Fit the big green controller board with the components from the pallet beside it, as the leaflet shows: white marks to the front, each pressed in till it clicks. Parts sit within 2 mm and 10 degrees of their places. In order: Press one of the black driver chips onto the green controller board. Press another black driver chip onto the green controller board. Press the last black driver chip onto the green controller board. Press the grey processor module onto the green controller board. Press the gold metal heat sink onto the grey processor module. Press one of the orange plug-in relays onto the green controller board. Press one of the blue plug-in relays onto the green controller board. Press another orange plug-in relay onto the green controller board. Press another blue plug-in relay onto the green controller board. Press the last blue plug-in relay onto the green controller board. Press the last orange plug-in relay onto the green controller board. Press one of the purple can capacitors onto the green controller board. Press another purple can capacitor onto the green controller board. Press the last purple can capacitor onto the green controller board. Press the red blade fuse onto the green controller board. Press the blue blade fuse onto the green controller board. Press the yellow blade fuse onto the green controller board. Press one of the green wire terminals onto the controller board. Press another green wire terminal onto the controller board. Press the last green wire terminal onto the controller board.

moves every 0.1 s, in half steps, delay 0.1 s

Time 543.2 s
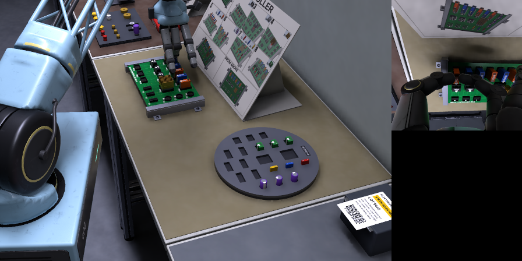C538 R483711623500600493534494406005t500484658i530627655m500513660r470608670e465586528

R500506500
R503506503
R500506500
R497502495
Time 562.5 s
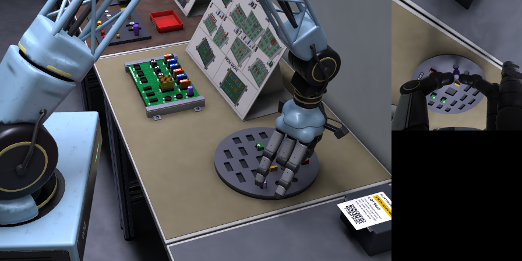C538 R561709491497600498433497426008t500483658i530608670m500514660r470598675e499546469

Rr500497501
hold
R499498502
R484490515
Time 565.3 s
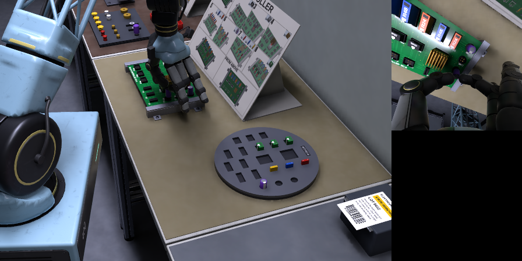C538 R483710572500600498573499431008t500483658i530608670m500514660r470594676e469551502

R498500499501500498500
hold
hold
R500500497503486500500
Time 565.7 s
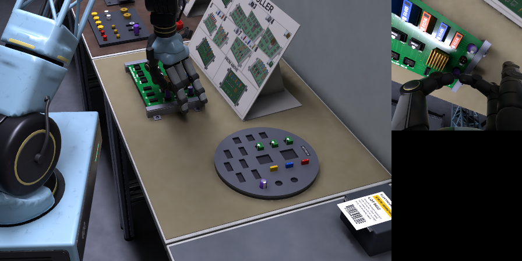C538 R483711572500600499573499431008t500483658i530608670m500514660r470594676e469551502

R498502496504476501500
R500502497504482501500
hold
R500506500
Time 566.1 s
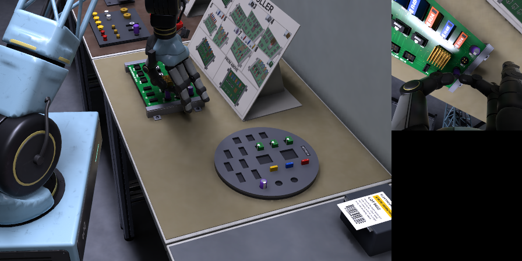C538 R483711571500600501580501441008t500483658i530608670m500514660r470594676e470550501

R498508499
hold
hold
hold
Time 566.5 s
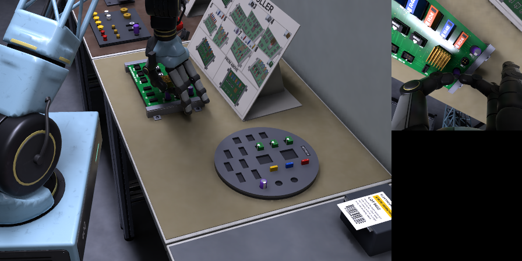C538 R483712571500600501580501440008t500483658i530608670m500514660r470594676e471551501

hold
R498502499
R498506499
R498510499
R498512499
Rt500506497m500489494
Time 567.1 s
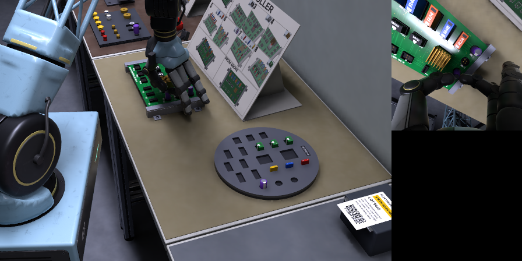C538 R483713572500600501580501440008t500483657i530608670m500515659r470594676e471551501

Rt500507497m500487494
hold
Rm500486493
Rt500506497m500489495
R501504498t500502499m500496498
R501502498t500499500m500500501
R501500498m500501500
R501498498t500499500
R500492500
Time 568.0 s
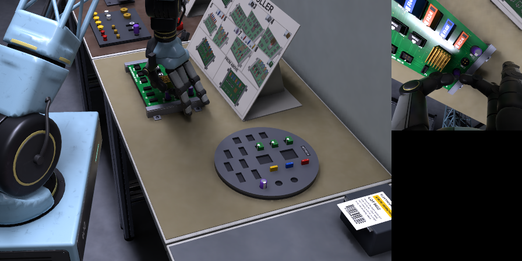C538 R483713571500600501580501440009t500483657i530608670m500515660r470594676e471552502

R498488499
R498480499t500499500i500505496r500510495
R502476494i500509494r500519489e503486484
R515478476t500499501i500509493r500520489e511484475
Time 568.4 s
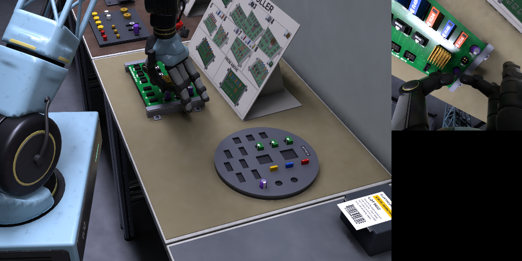C538 R483710571500600501580501440010t500482657i530610669m500516659r470599674e470550500

R532486453498496499500i500511491m500501501r500519487e518480466
R547490432498492499500i500509493r500513490e529478456
R556494419499486502500i500507494r500509493e536478452
R560498414499482502500e538480449
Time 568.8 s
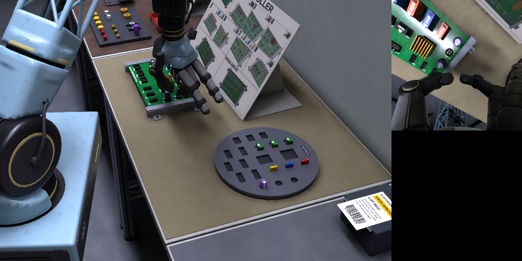C538 R492707558501600501584500445012t500481658i530623659m500517660r470622659e476544490

R558500413498480499500r500502498e540484447
R560500414498476499500e538484446
R560498414498474499500r500501499e537486445
R563500414498474499500r500505496
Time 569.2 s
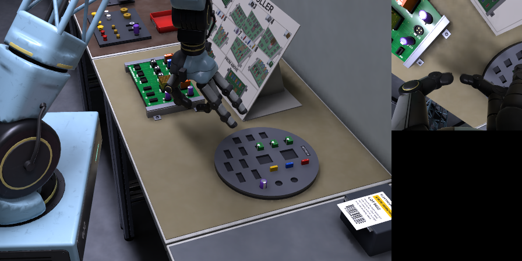C538 R504707541501600501591499459012t500481658i530624657m500517660r470620661e482542481

R561502416498474499500r500505496
R560502414498472499500
R561502413498472499500
R561502413498474499500
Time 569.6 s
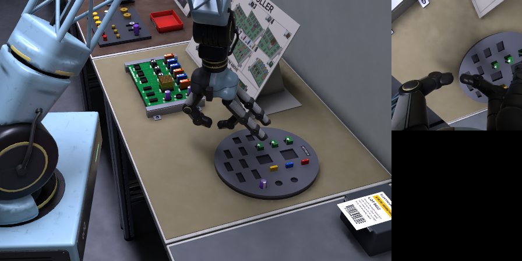C538 R517707523502600500598498479012t500481658i530624657m500517660r470624657e490539469

R560502414498476499500
R560504414498478499500
R560504414498480499500e533502439
R557506417498484499500e532504441
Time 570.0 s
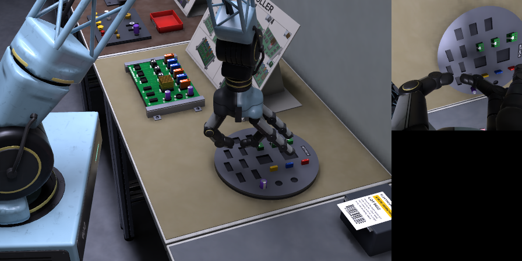C538 R530708504503600500600497497012t500481658i530624657m500517660r470623658e497538456

R553510425498488499500e528506448
R545514438
R534516450
R523516467
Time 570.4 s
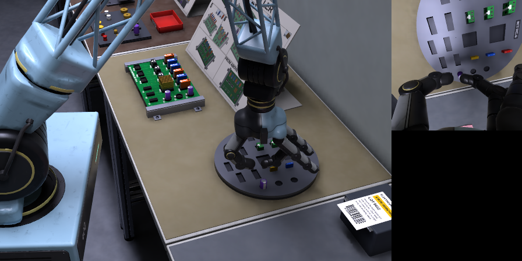C538 R540711489503600500600497505012t500481658i530624657m500517660r470623658e504540444

R513516482
R506514492
R501510498
hold
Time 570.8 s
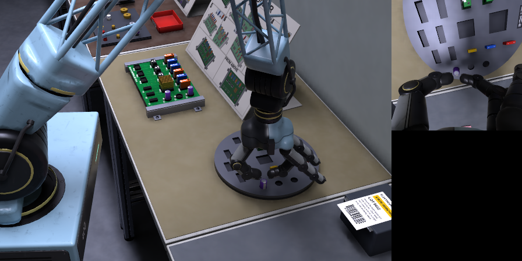C538 R543714485503600500600497504012t500481658i530624657m500517660r470623658e507542442

hold
hold
R500510500500502500500
R500520500500504500500
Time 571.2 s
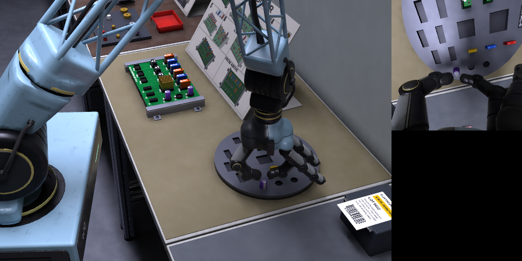C538 R543714485504600500600496504012t500481658i530624657m500517660r470623658e507542443

R500518500
R500508500
R500504500
R500502500
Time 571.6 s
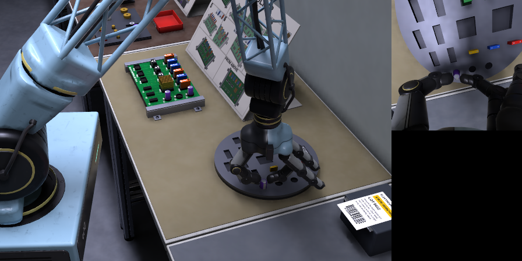C538 R543717485504600500600496503012t500481658i530624657m500517660r470623658e509544445

hold
hold
Rt500504500m500496500
Rt500502499m500497499r500501499
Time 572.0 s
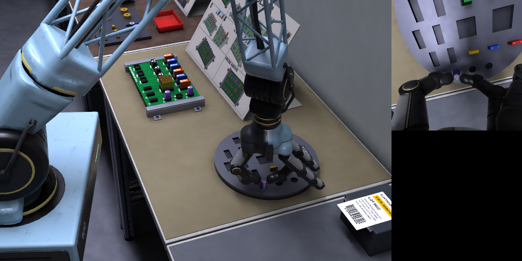C538 R543718485504600500600496503012t500481658i530624657m500517660r470623658e509544445

Rt500505498i500495504m500492496r500498501
Rt500501499i500501500m500498499r500501499
Rt500503498i500497503m500495497r500500499
Ri500494505m500494497r500499500
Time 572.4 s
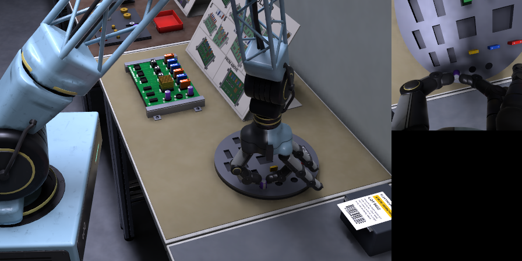C538 R543718485504600500600496503008t500483658i530622659m500514660r470620661e509544445

R500496500t500504498m500493497r500497502
R500490500i500493506m500492497r500498502
R500480500t500505497i500492506m500491496r500499500
R500470500t500506497i500492505r500499500
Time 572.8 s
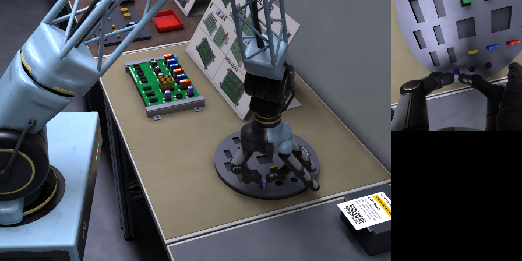C538 R543716486504600500600496503008t500483658i530616664m500514660r470613667e508544445

R500468500t500507497i500495503m500490495r500499501
R498472499i500494504r500499500
R500480497t500506497i500492505r500501499
R500488500m500491495
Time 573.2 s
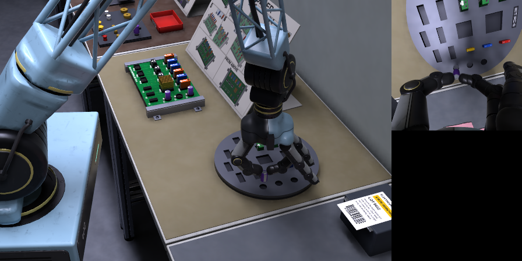C538 R543710485504600500600496503008t500483658i530608670m500514661r470607671e505540442

R499494502t500505497r500502498
Ri500497502m500492496
Ri500497501
Rr500505497
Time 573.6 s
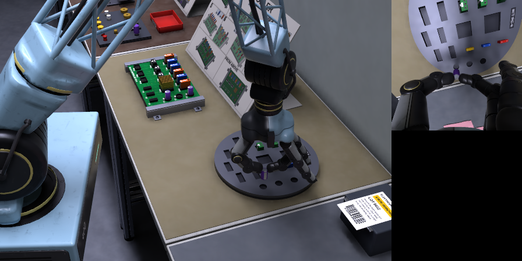C538 R543709485504600500600496503008t500483658i530601674m500514661r470603674e504539441

Rt500504497
R495496509i500497501m500493496
R486486525i500496502
R473482548500508500500e482490524
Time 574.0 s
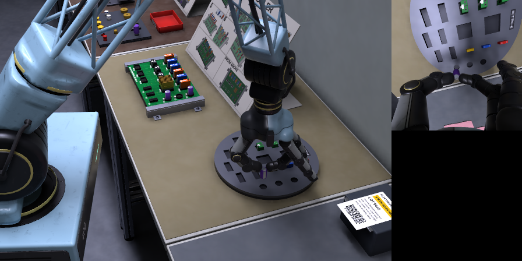C538 R542708487504600500600497503008t500483658i530598675m500514660r470607671e503539441

R461486567500520500500m500492496e477492543
R453492580500532500500t500505497e470496563
R449496588500542500500e465498572
R446496591500548500500e462502575
